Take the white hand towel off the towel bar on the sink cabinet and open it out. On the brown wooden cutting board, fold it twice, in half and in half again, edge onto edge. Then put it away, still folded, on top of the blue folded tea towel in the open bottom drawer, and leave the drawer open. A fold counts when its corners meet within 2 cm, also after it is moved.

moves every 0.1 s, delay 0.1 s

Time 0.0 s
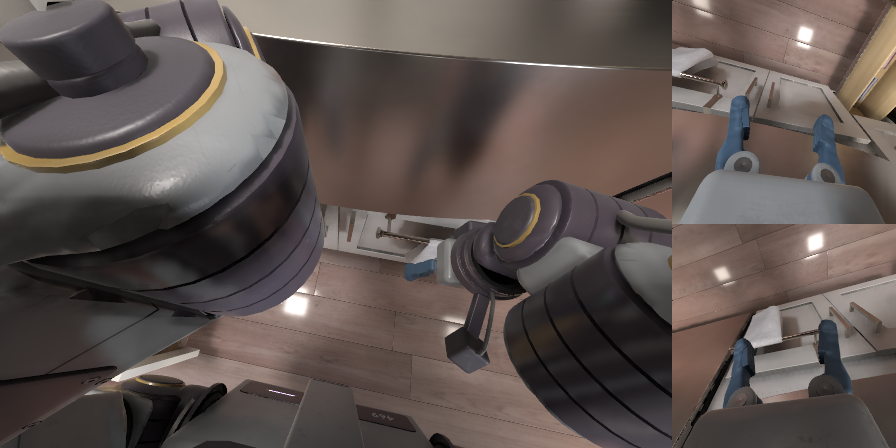C569 R535581257500600500402500519072e569527210 L481566271500600500402500519072e444522229

hold
B499497500
B495489500
B489478500
B484467500
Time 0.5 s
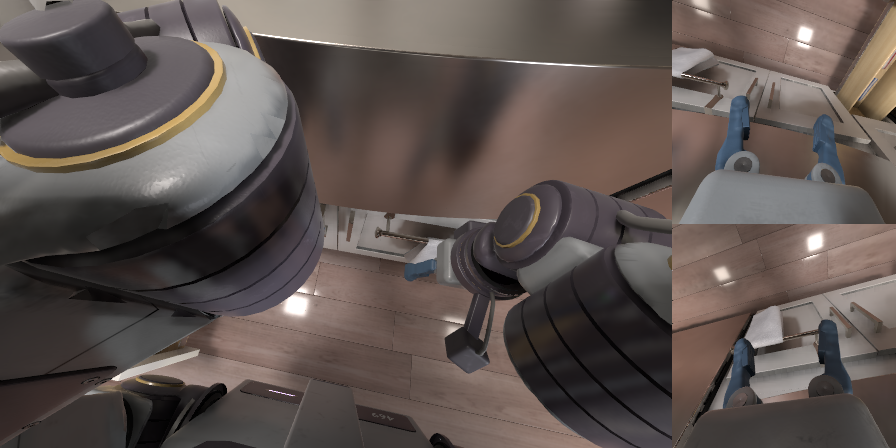C568 R534581257500600500402500519072e568527211 L481566271500600500402500519072e444522229

B479457500
B476449501
B473443501
B471439501
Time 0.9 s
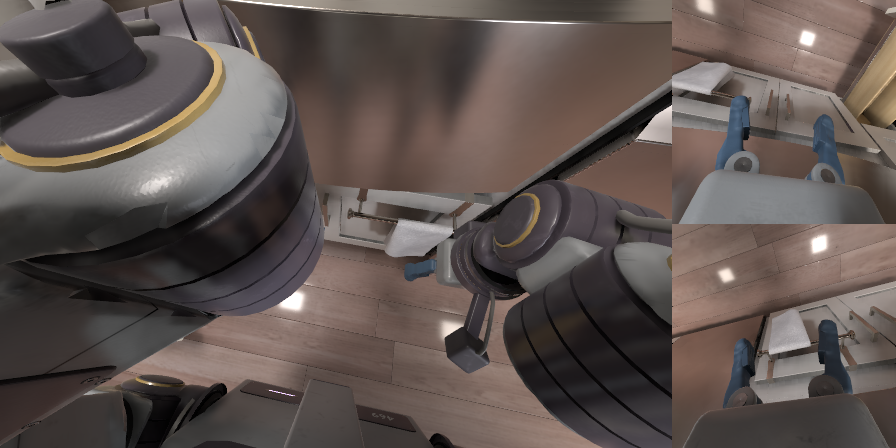C569 R535581257500600500402500519072e566527212 L481566271500600500402500519072e441522231

B470438500
B471439500
B472442500
B474446500
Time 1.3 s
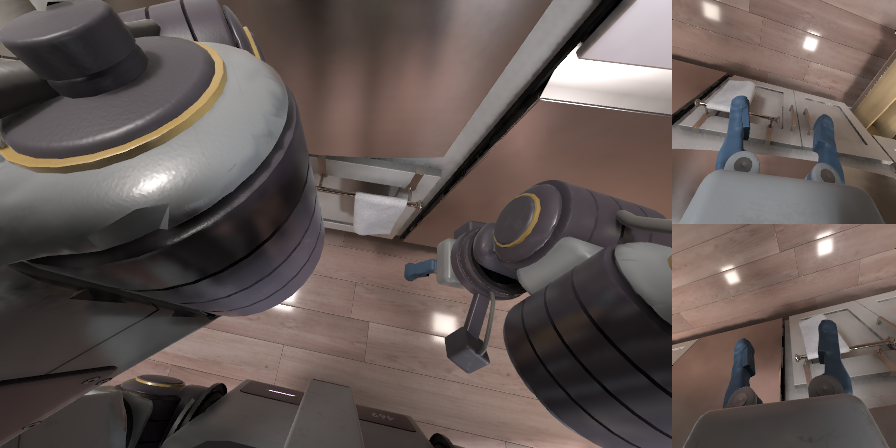C569 R535581257500600500402500519072e566527213 L481566271500600500402500519072e441522231

B478453500
B482462501
B487473501
B492484500
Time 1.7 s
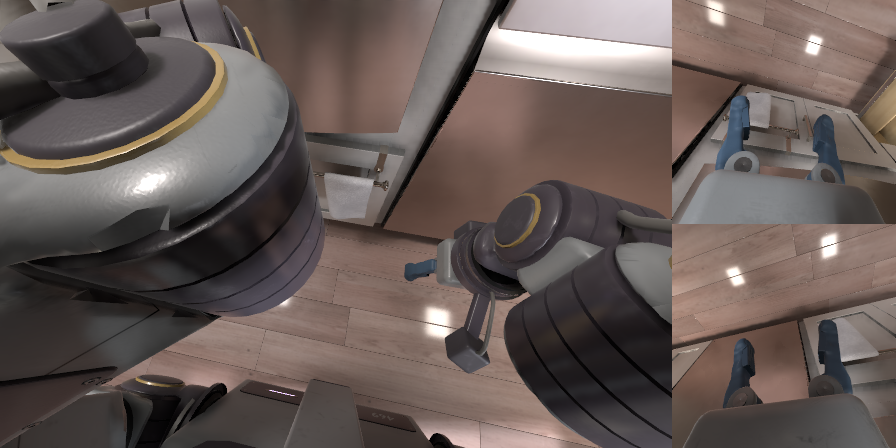C569 R535581257500600500402500519072e567527212 L481566271500600500402500519072e442522230

hold
hold
hold
hold
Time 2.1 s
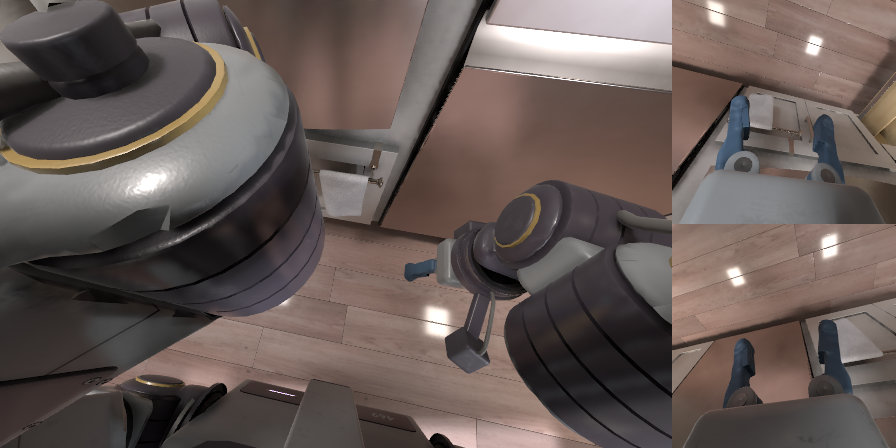C569 R535581257500600500402500519072e569527210 L481566271500600500402500519072e444522229

hold
hold
R500503500e500503500 L500503500e500503500
R499509501e500509500 L499509501e500509500
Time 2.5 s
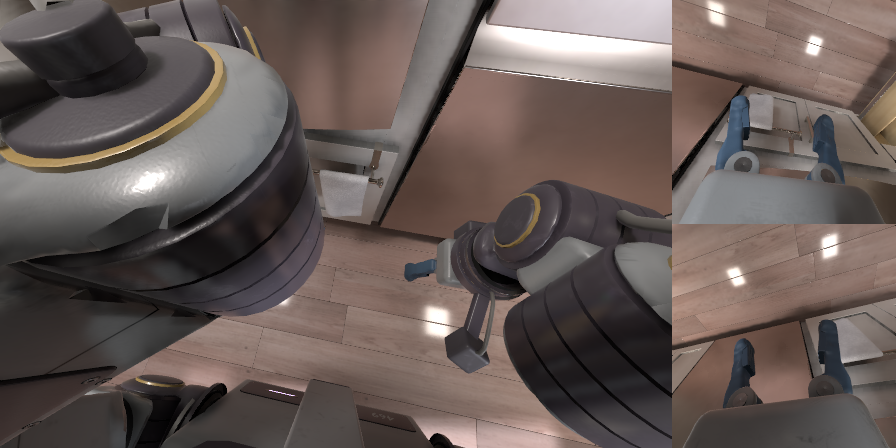C569 R535581257500600500402500519072e569527211 L481566271500600500402500519072e444522229

R500515500e500515500 L500515500e500515500
R500516500e500516500 L500516500e500517499
Re500512500 L500512499e501512499
R500506500 L500506500
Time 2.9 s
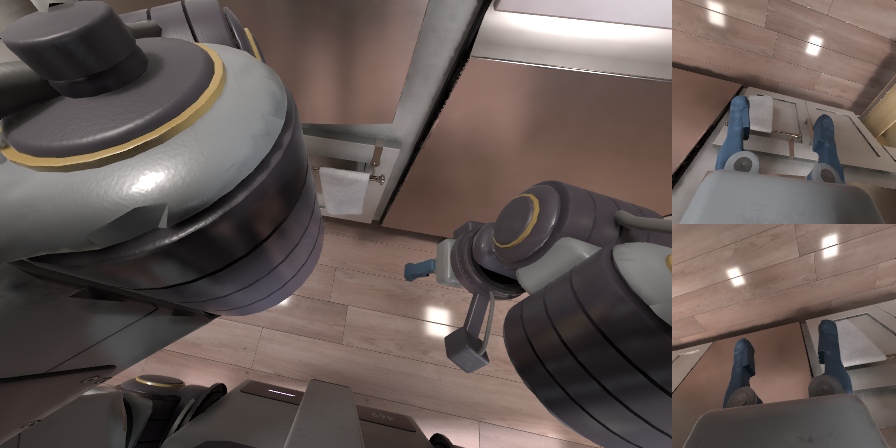C569 R535581257500600500402500519072e569526211 L481566271500600500402500519072e444522229

hold
R500501500
hold
hold
R505512514505494497500 L496517515506506501500e478503516
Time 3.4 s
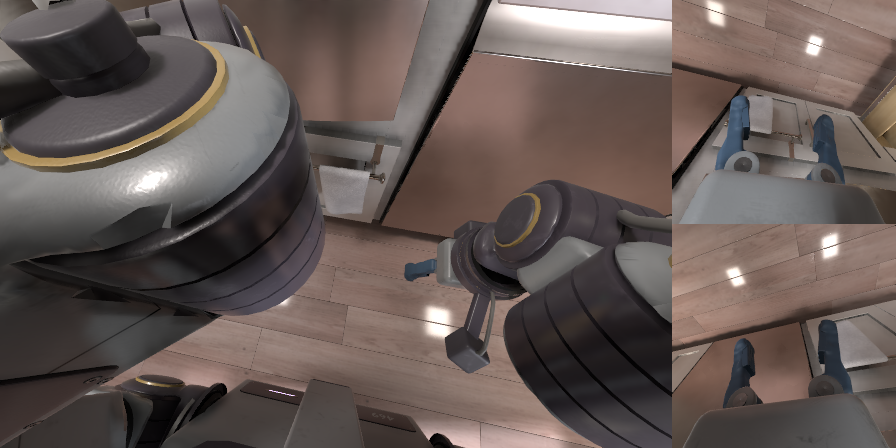C569 R535581257500600500402500519072e569527211 L481566271500600500402500519072e444522229

R510524528511488494496 L493534530512512502496e465506525
R514534540516483491500 L492549543518517502500e458510533
R514538545518481490495 L493554548521520501495
R514538545519480490500 L495554546522520501500
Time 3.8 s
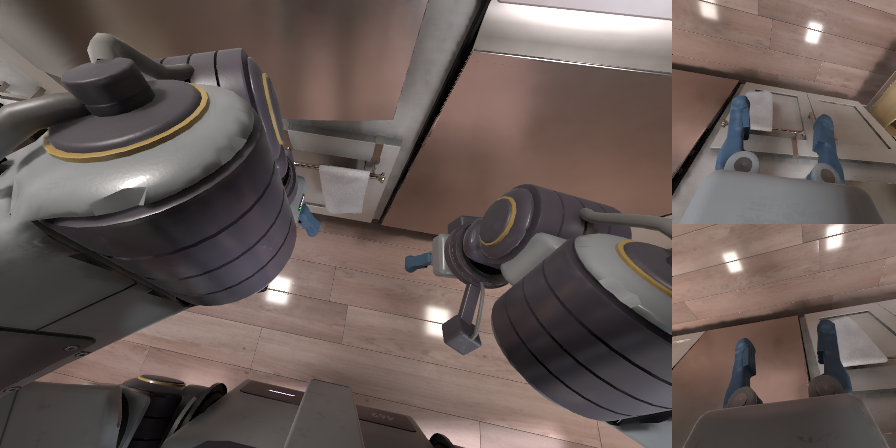C569 R537587263505600508401504510068e570528213 L479574277498600508404496528069e437524235

R513538543519479490500 L497553544522521501500
R512537542519479490500 L498552542522521502500
R512538543520478490494 L498553543523522502494
R512546549525474487500 L498563548528527503500
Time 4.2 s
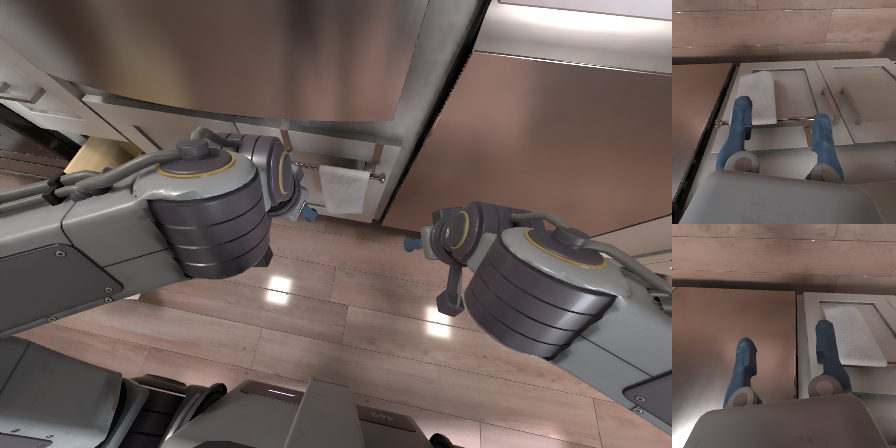C569 R541598277511595528401515491067e571531219 L478591292500595531412486546067e429528244

R512554553531468484495 L499572551534533504495
R510560550535463482500 L501577546539538504500e493537545
R506560541537461480496 L504575535542539505500e494545549
R502559529537467476500 L506570520544532509500e515551550
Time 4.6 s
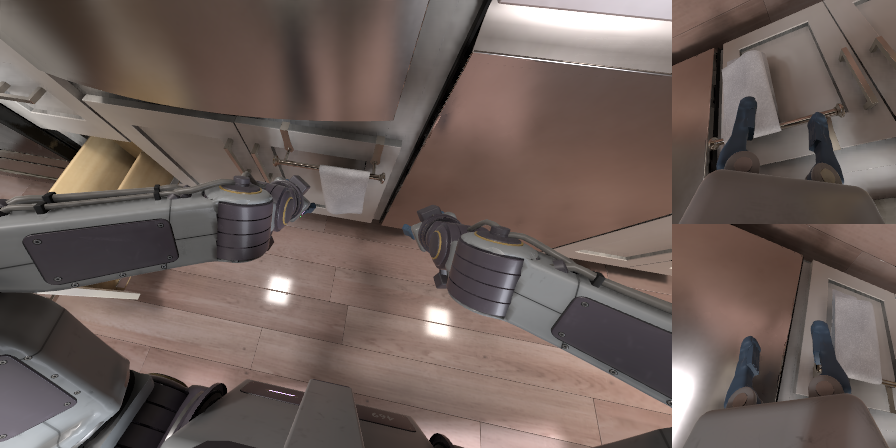C569 R545614292512582557412535468058e574538228 L478611307511581557431465563058e428535254

R498557519537475472497 L509564507546523513500e545558550
R493552512534482472500 L514555499544516514500e563574548
R489546508531486473500 L524546493542514512500e552600545
R484542507529488474496 L533541490539515511500e526622537
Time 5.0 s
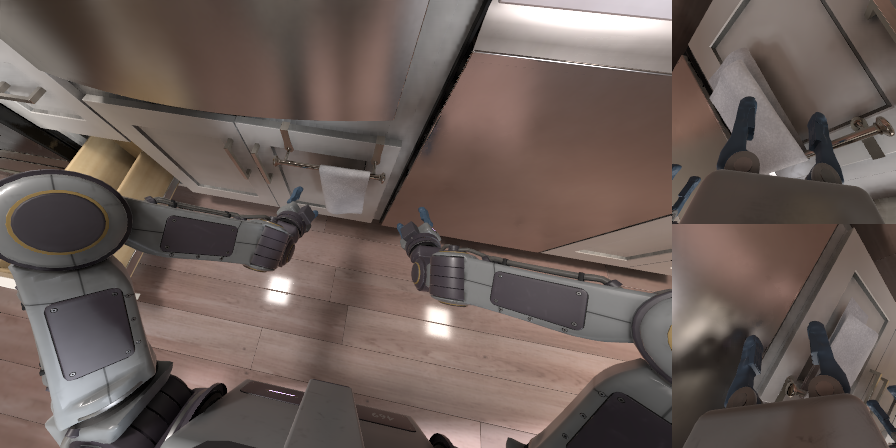C569 R545631301508552585437569463051e573552242 L479632313523551583455430555058e437551269

R479543508531487473500 L538541488541515513500e516623522
R475543507533486471496 L538541488544514515500e526608504
R473540506535485469500 L534537488548513516500e542588489
R475535503534486470500 L532531488547512515500
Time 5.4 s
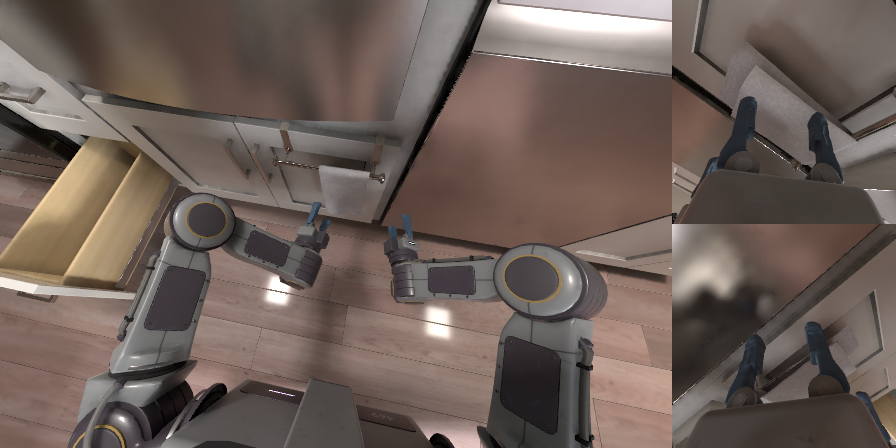C569 R540645304507522597464592482043e559573255 L490644311532517593471408526058e445586278

R479529501528490477500 L530524489540508510500
R483524499521494485500 L526520491531504505500
R486521500516498491500 L520516494524501500500
R489518500513500494500 L516513497520500498500
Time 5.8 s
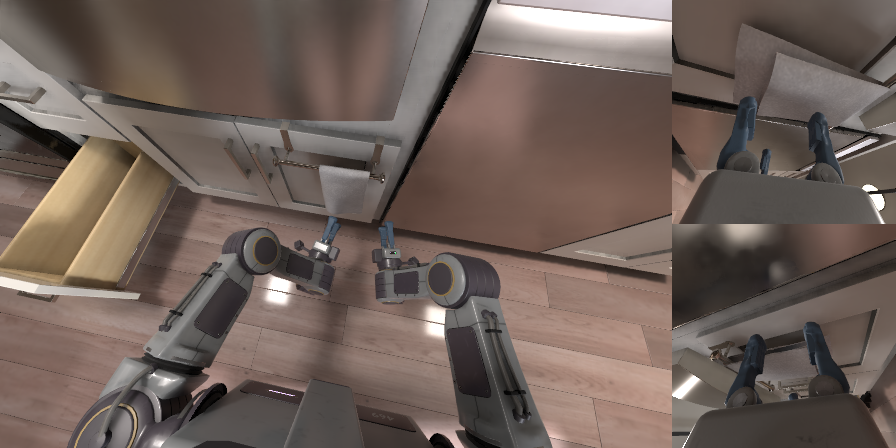C569 R534654305497492600489599507043e548595257 L498653309540484590483402489058e459606272

R491514501511501495500 L514509499519499498500
R493510500510501495500 L512506499517499498500
hold
R498503500504500498500 L505501499507500499500
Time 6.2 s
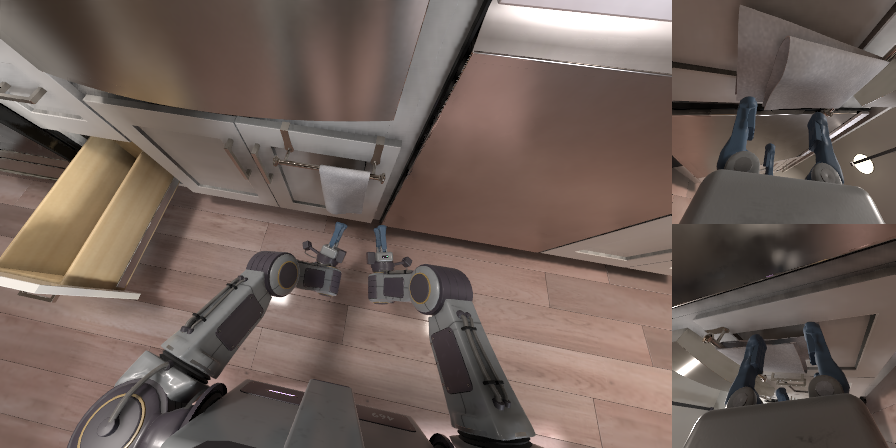C569 R531659306496477597497597523043e544606254 L503657308539461584482408466058e466616264

hold
hold
hold
hold
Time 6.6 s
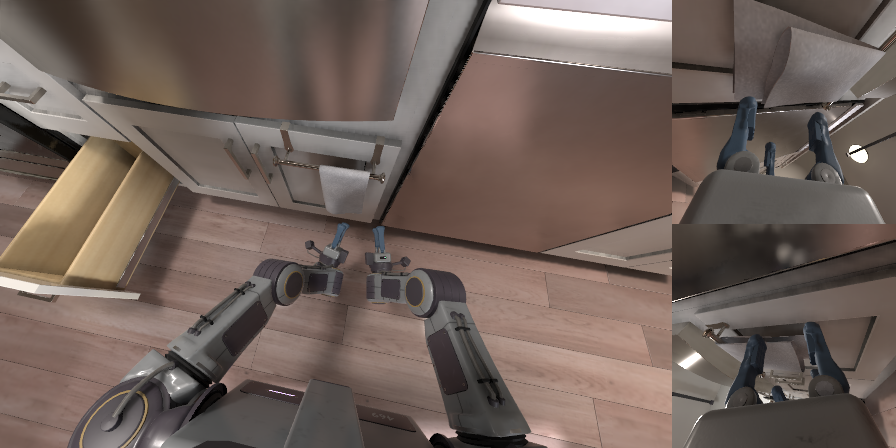C569 R530660306495474596499597526043e543608254 L504657307538456581481410460058e468619261

L504493506
L507487512
L510482519
L511482523
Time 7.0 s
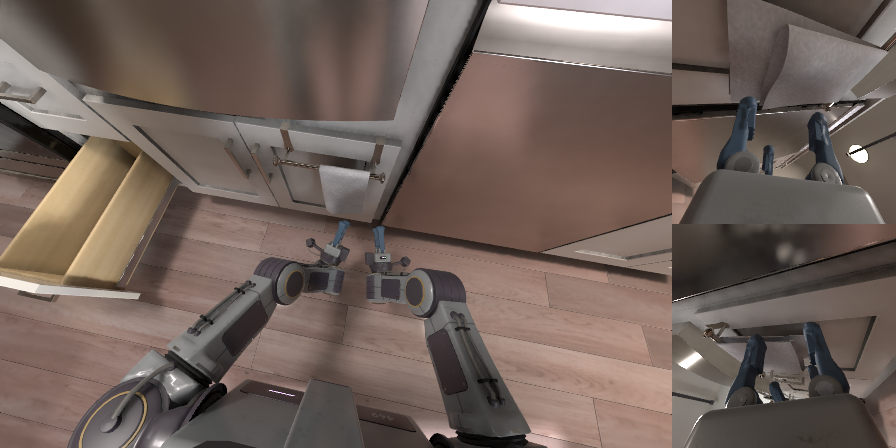C569 R530660305495474596499597526043e543608254 L505655309538456581481410460058e468617262

L512484524
L512486524
R500500499 L510489521
L508491516500500500487
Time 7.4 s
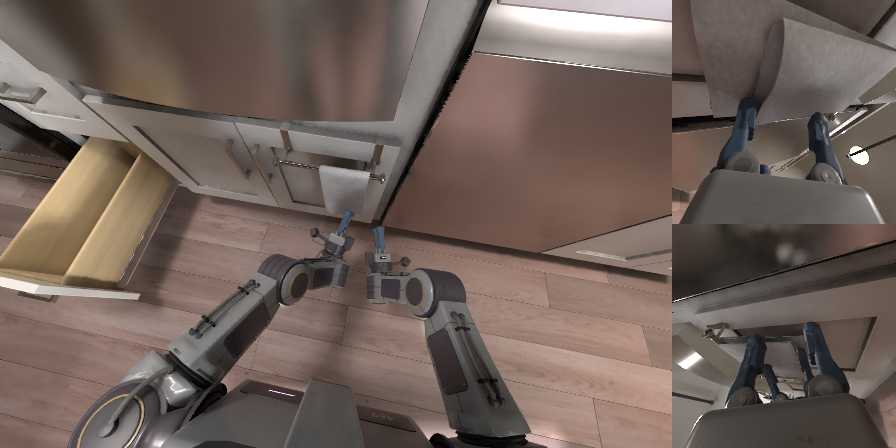C569 R530660306495474596499597526043e543608254 L508651316539456581481410460058e471614262

L505495510
hold
hold
L500500501499500500497
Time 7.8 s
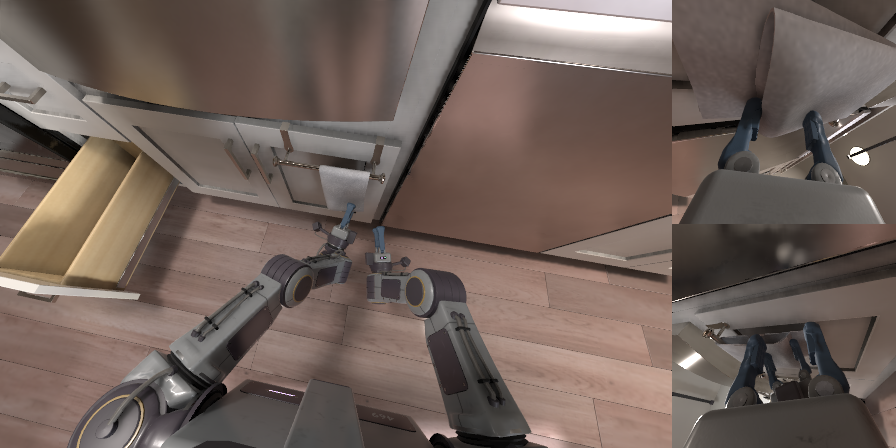C569 R530660305495474596499597526043e543608254 L511648320539456581481410460045e473613261

L500500500499500500490
L500500500500500500504
L500500500500500500506
hold
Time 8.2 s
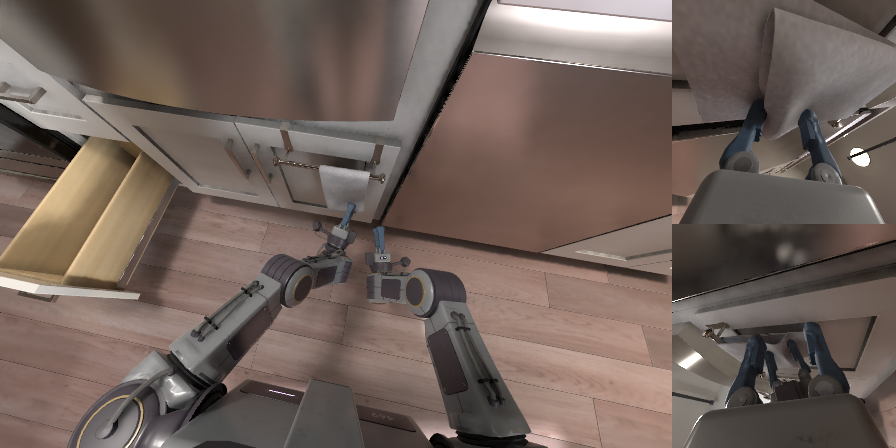C569 R530660305495474596499597526043e543608254 L511648320539456581481410460035e473612261

L500500500
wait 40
L500500500500500500490
L500502501
L500503502500500500490
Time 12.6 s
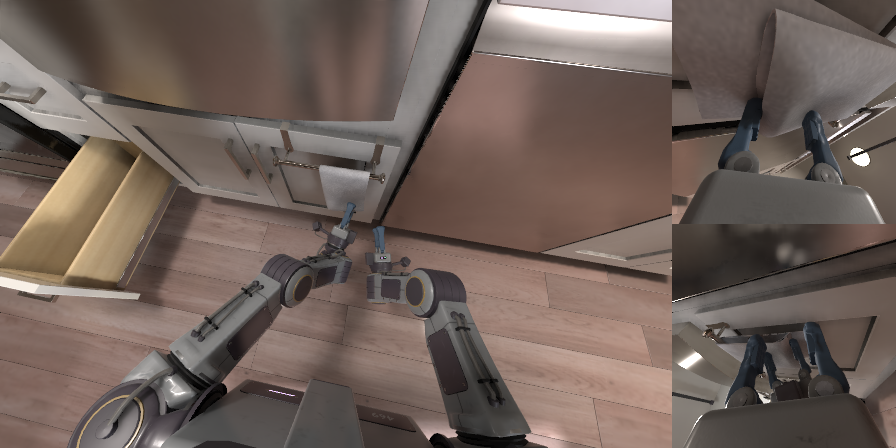C569 R530660305495474596499597526043e543608254 L511648320539456581481410460045e473612261

L501506503
L502508503500499500490e500507496
L502510504500499500490e499507497
L502510504500500500490e498506498
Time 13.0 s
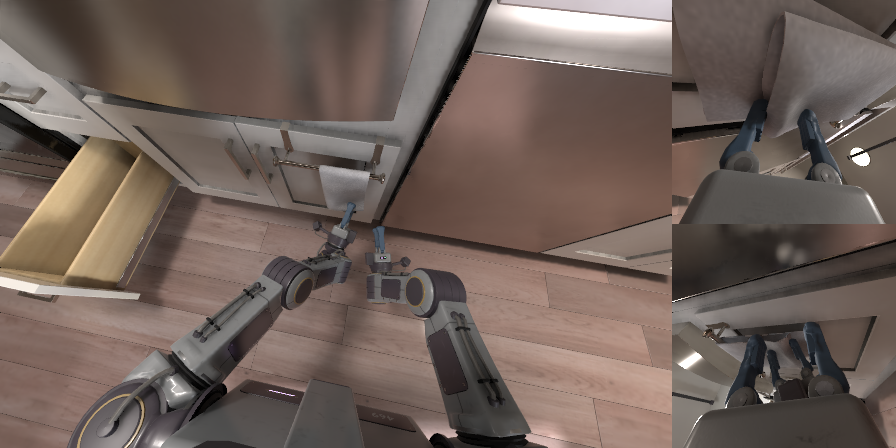C569 R530660305495474596499597526043e543608254 L511650321538456581481410460031e474614260

L502509504500500500490e498505498
L502507503500500500490e499504498
L501505502499500501492e499503499
L501502501500500501494
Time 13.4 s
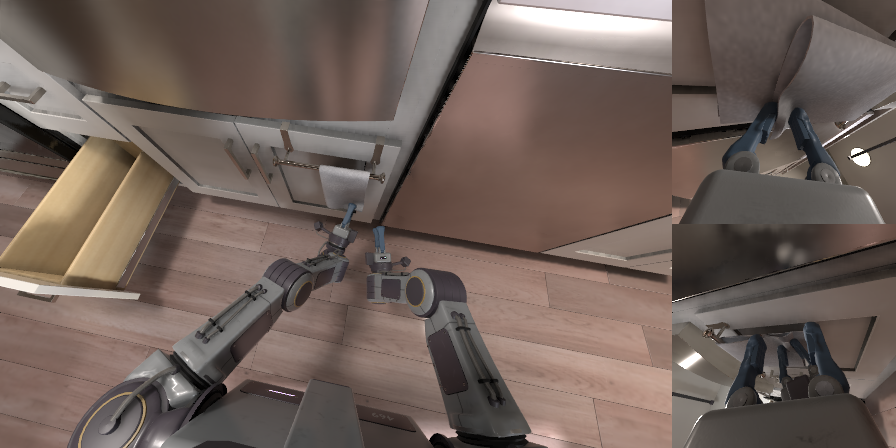C569 R530660305495474596499597526043e543608254 L511653322538456581481410460011e473616259

hold
L500500500499501499500
L497499499493504492500
L494498497487508484500
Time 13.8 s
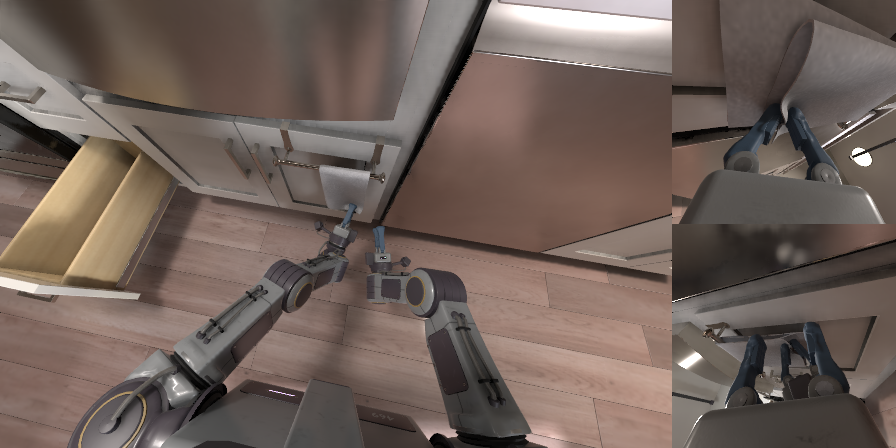C569 R530660305495474596499597526043e543608254 L512653322538456581481410460003e473616259

L489495495482511477500
L485492492479512473500
L479489488478513472500
L475486485477513472500
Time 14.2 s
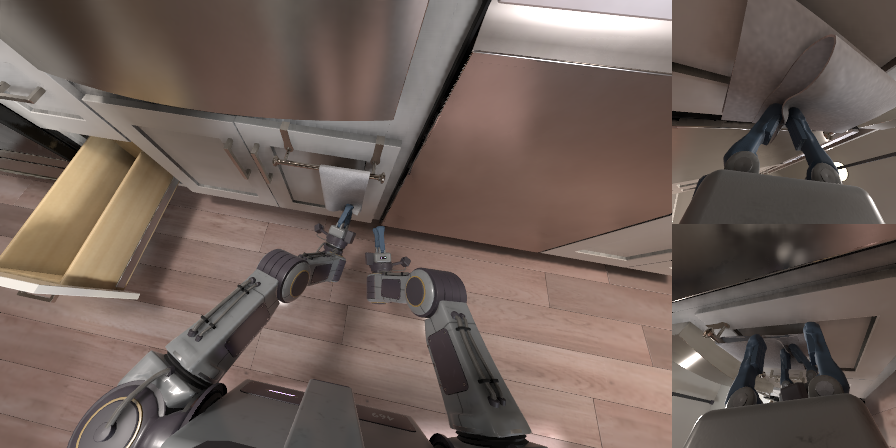C569 R530660305495474596499597526043e543608254 L509652321538462584461411477003e471609264

L470483481478513472500
L468481480479512473500
L475485484484509479500
hold
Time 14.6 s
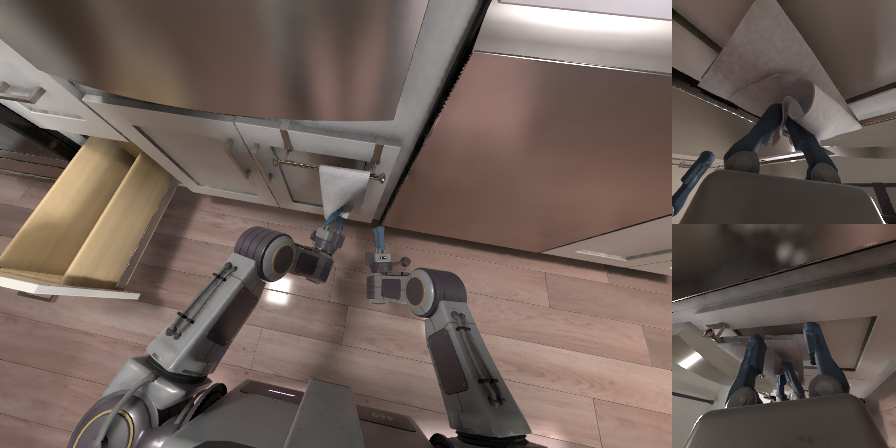C569 R530660305495474596499597526043e543608254 L501648316540472587436423505002e465597272

hold
hold
hold
hold
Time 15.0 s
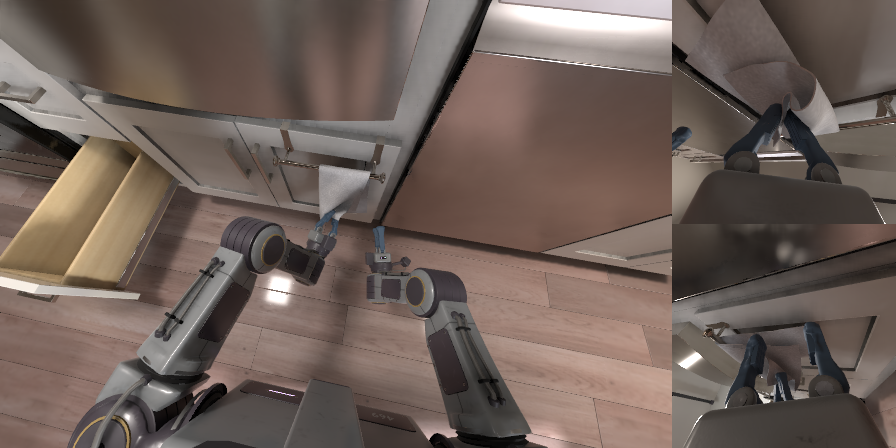C569 R530660305495474596499597526043e543608254 L497645313541475588428432514002e463592273

hold
hold
hold
L500500501
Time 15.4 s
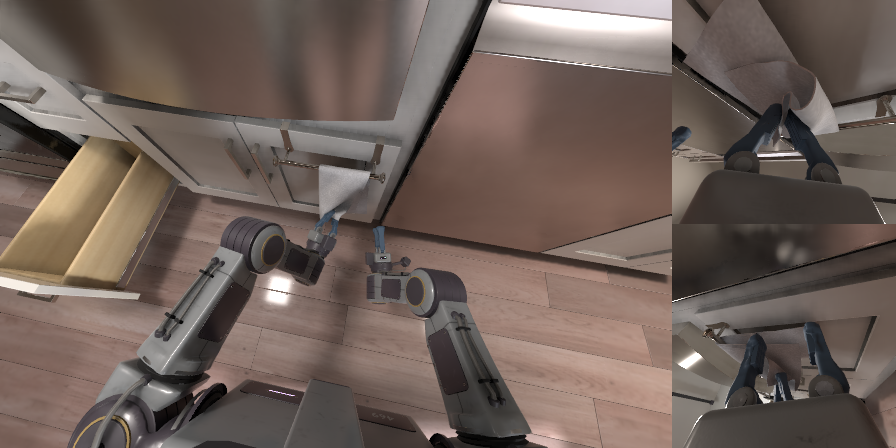C569 R530660305495474596499597526043e543608254 L497645313541474587428432514002e463592273

hold
hold
L499500500
hold
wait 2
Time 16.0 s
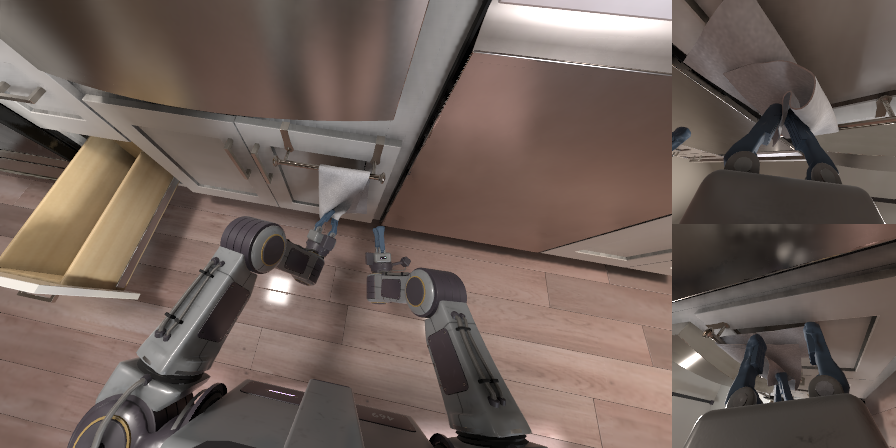C569 R530660305495474596499597526043e543608254 L497645313541474587428432514002e463592273

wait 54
R479497506503501500500
R458495511506501500503
R443493516508502500500
R442493517508502501500
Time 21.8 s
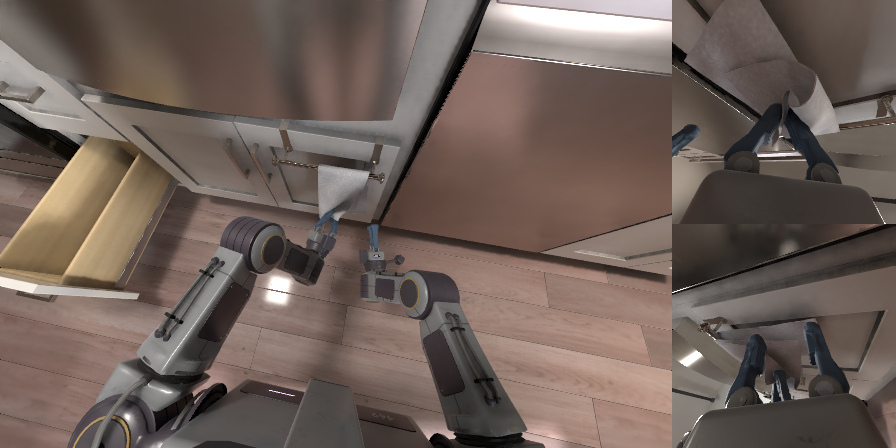C569 R524659308496470595499596530045e540609253 L497645313541474587428432514002e462592273

R457494512506502501500e473509490
R476496507e487501496
R491498502502500500500e498494502
Re502493504
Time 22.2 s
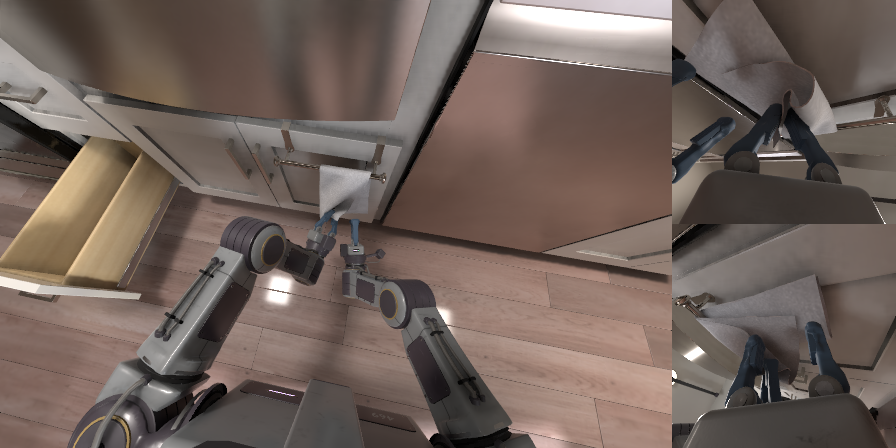C569 R511658311499464593499593536046e531613250 L497646313541474587428432514002e463592273

hold
hold
R499500501
R495498504502500500500
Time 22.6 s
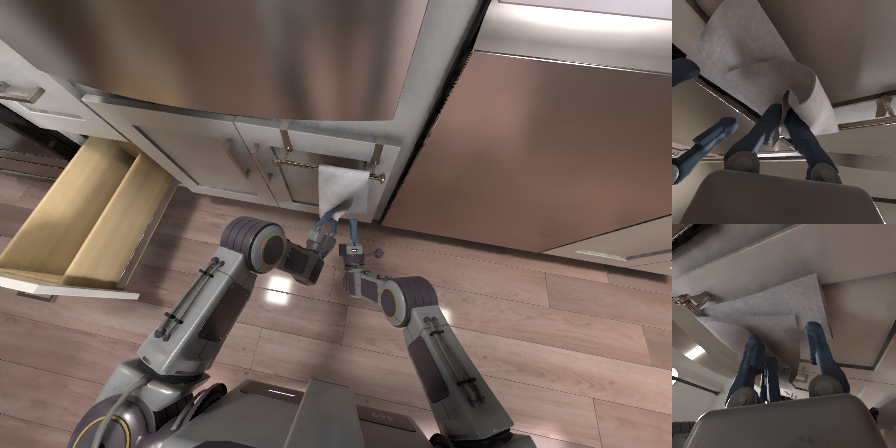C569 R511657311498464593499593536046e531611251 L497645313541474587428432514002e463592273

R490496509504502500500e498515492
R486493513505501500500e499520489
R487490517e502518491
R490487521e503512495
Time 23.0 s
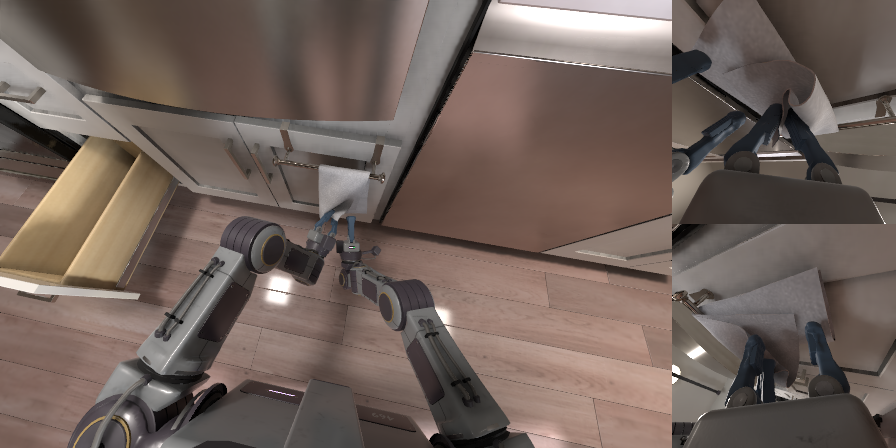C569 R509657314500460592500592540046e531614249 L497646313541474587428432514002e463592273

R495487524
R499489524
R501491521
R501494515
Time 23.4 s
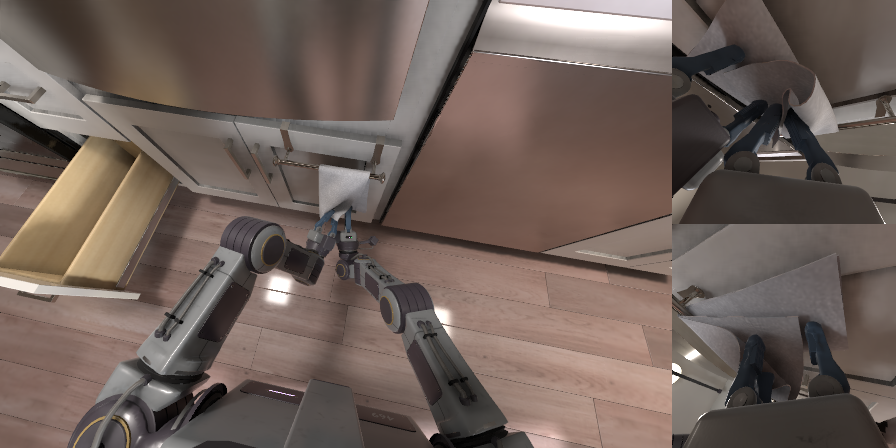C569 R507653321499459591499591541046e532617248 L497645313541474587428432514002e463592273

hold
hold
R500499501500500500488
hold
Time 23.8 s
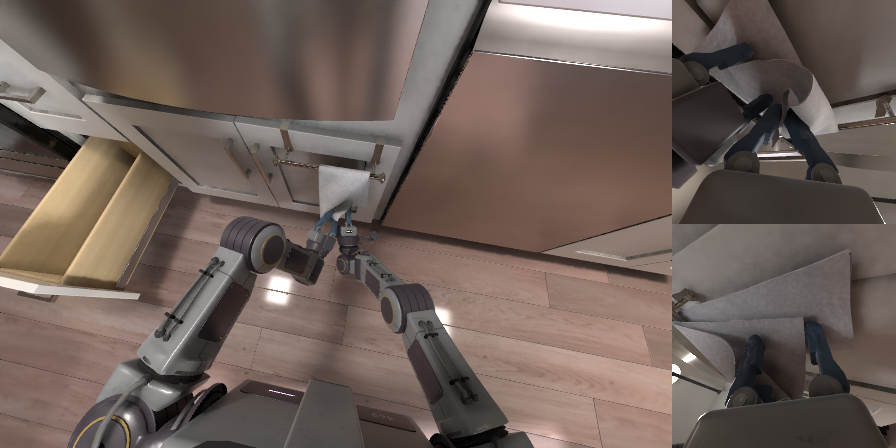C569 R507651324499459591499591541046e532617248 L497645313541474587428432514002e463592273

hold
R500500500
hold
hold
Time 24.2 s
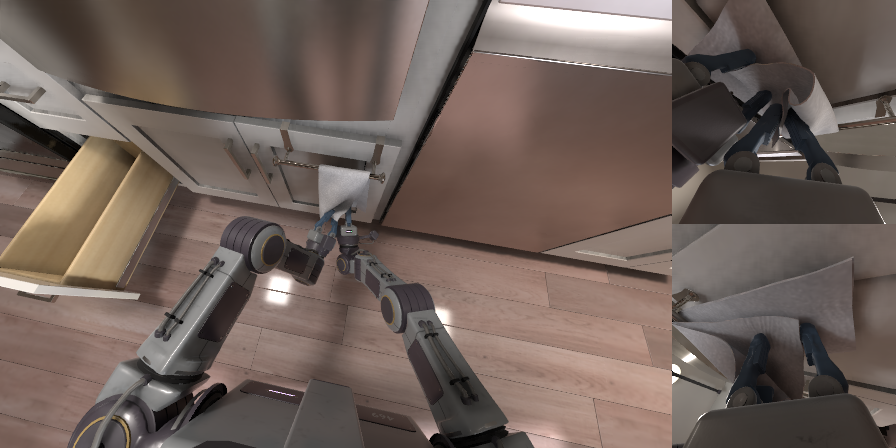C569 R507651324499459591499591541034e532617248 L497645313541474587428432514002e463592273

hold
hold
hold
hold
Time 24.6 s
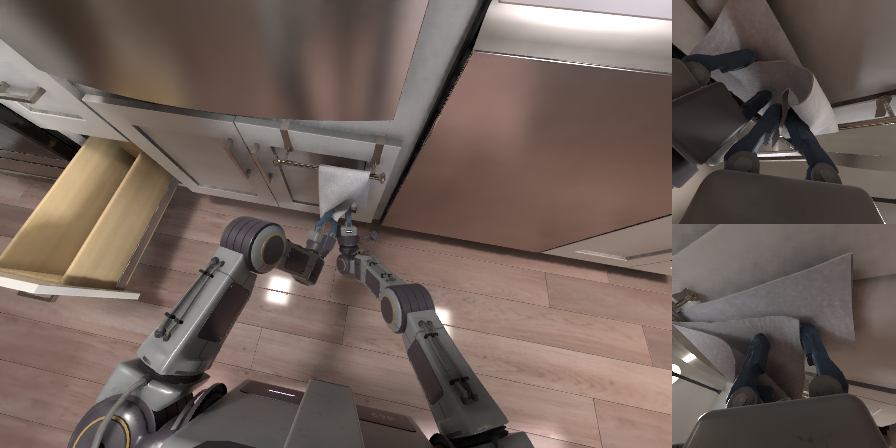C569 R507651324499459591499591541034e532617248 L497645313541474587428432514002e463592273

hold
hold
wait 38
R500500500500500500490
R500501501
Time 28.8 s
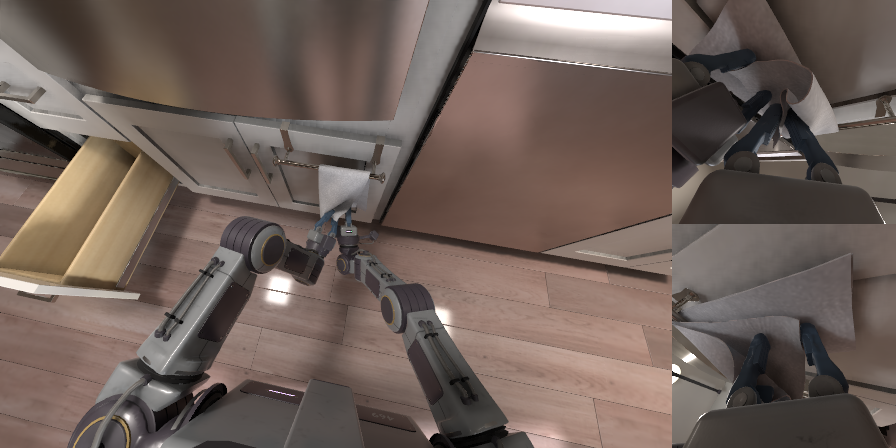C569 R507651324499459591499591541034e532617248 L497645313541474587428432514002e463592273

R500503501500500500490
R500506502500500500490
R499508503500500500476
R500508504
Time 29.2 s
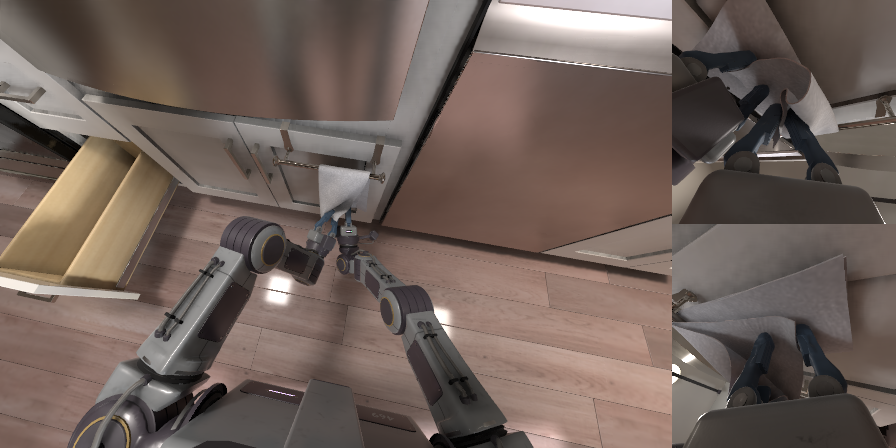C569 R507652324499459591499591541024e532618247 L497645313541474587428432514002e463592273

R500508503
R500506502
R500504501
hold
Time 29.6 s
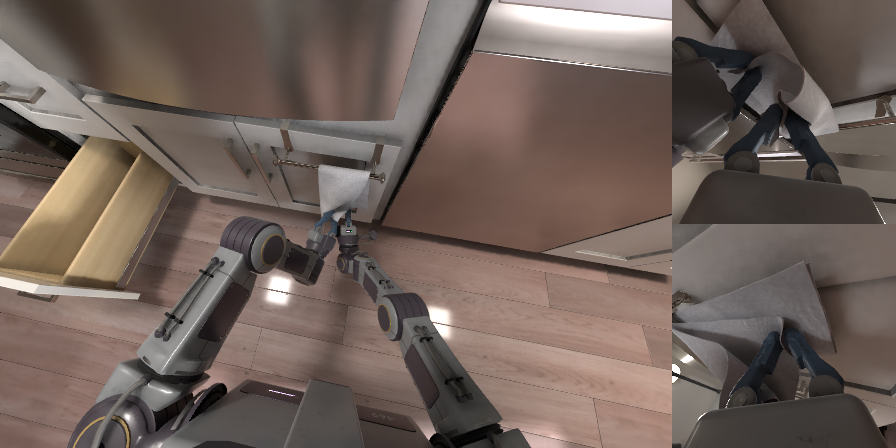C569 R507654325499459591499591541002e531623244 L497645313541474587428432514002e463592273

hold
hold
hold
hold
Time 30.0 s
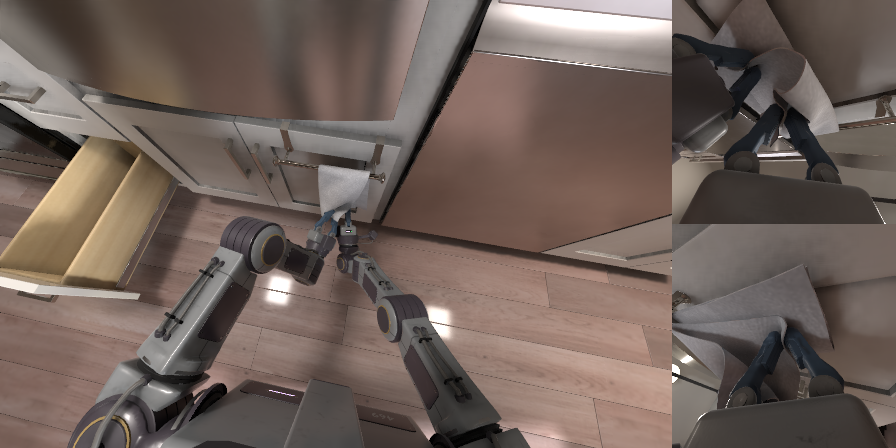C569 R507655325499459591499591541002e531624243 L497645313541474587428432514002e463592273

hold
R499500501
hold
hold
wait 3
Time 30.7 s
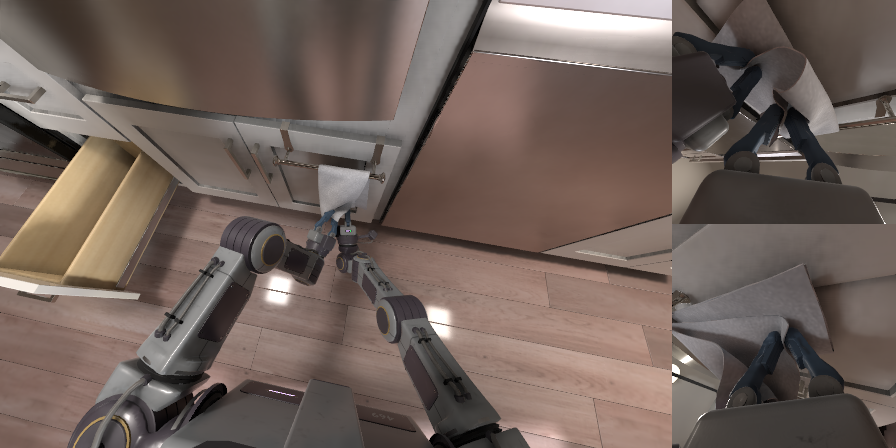C569 R507655326499459591499591541002e531624243 L497645313541474587428432514002e463592273

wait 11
R501496495497500500500 L491494501492502486500
R503491490493500500500 L483488502483505473500
R506486486490500500500 L476482503476507461500
R507482485489500500500 L474480503473508456500
R508481484489500500500 L475480503472508454500
